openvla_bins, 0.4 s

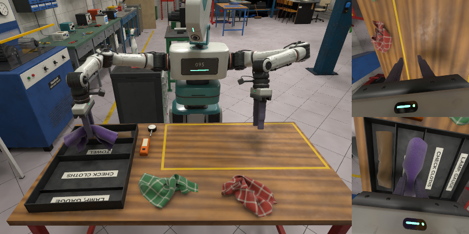R -385 73 986, 2 85 53, 3 53 -85, 26. L 370 35 968, 2 98 21, 2 -21 98, 50. Base. Camera 1535, -2 -85 -53

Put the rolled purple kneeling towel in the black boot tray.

128 131 132 128 128 128 49 128 128 128 128 128 128 100 128 128 128
